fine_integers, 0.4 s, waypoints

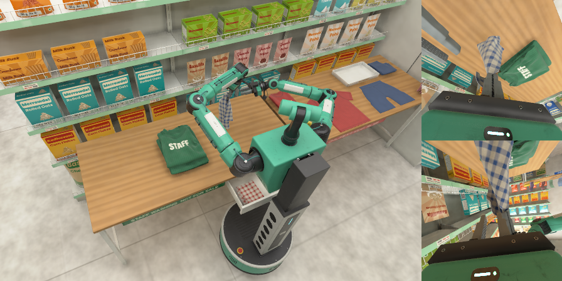R 615 -73 1175, 30 91 -28, -95 31 0, 24. L 604 27 1191, 14 17 -98, -53 85 8, 2. Base. Camera -528 764 2359, 56 -30 -77, -43 -90 4
61461,-7281,117526,-11412,15709,8569,2422,60388,2740,119069,-7986,28459,1923,199,0,0,0

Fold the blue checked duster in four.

61999,-5823,117096,-11412,15708,8568,2422,60386,2732,119081,-8003,28452,1926,51,15,-5,-1
